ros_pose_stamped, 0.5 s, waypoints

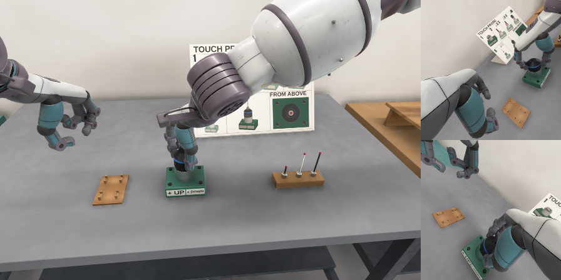R 753 56 949, 0 1 -100, 100 2 0, 40, tips 21 27 153, 34 87 155, 9 88 154. L 838 268 1013, 0 0 -100, -68 73 0, 13, tips 24 -35 133, 26 -82 136, 9 -55 93. Camera 298 224 1343, 72 -38 -58, -46 -89 1
right_pose: {position: {x: 0.7530, y: 0.0561, z: 0.9492}, orientation: {x: -0.702, y: -0.713, z: -0.002, w: 0.005}}
right_gripper: {position: 0.0403}
right_thumb: {thumb_x: 0.0211, thumb_y: 0.0266, thumb_z: 0.1529}
right_index: {index_x: 0.0343, index_y: 0.0866, index_z: 0.1548}
right_middle: {middle_x: 0.0087, middle_y: 0.0879, middle_z: 0.1541}
left_pose: {position: {x: 0.8382, y: 0.2679, z: 1.0134}, orientation: {x: 0.365, y: -0.931, z: -0.001, w: 0.002}}
left_gripper: {position: 0.0130}
left_thumb: {thumb_x: 0.0242, thumb_y: -0.0347, thumb_z: 0.1334}
left_index: {index_x: 0.0261, index_y: -0.0815, index_z: 0.1357}
left_middle: {middle_x: 0.0088, middle_y: -0.0546, middle_z: 0.0928}

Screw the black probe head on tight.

right_pose: {position: {x: 0.7532, y: 0.0560, z: 0.9494}, orientation: {x: -0.976, y: -0.217, z: 0.000, w: 0.001}}
right_gripper: {position: 0.0251}
right_thumb: {thumb_x: 0.0250, thumb_y: 0.0592, thumb_z: 0.1440}
right_index: {index_x: 0.0313, index_y: 0.0676, index_z: 0.1498}
right_middle: {middle_x: 0.0080, middle_y: 0.0720, middle_z: 0.1491}
left_pose: {position: {x: 0.8392, y: 0.2685, z: 1.0148}, orientation: {x: 0.365, y: -0.931, z: 0.000, w: 0.001}}
left_thumb: {thumb_x: 0.0243, thumb_y: -0.0340, thumb_z: 0.1338}
left_middle: {middle_x: 0.0080, middle_y: -0.0548, middle_z: 0.0928}
